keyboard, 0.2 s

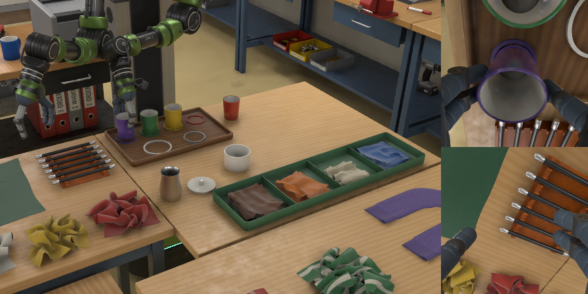R -529 832 1530, 1 100 0, 48 0 88, 79, tips 0 -49 145, 12 48 147, -12 48 146. L -304 925 1754, -5 100 -4, 53 0 -85, 52, tips 0 34 145, 12 -34 146, -12 -35 146. Base. Camera 1003, 1 50 86, 100 -1 0

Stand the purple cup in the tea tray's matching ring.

L> f3 s1 x15
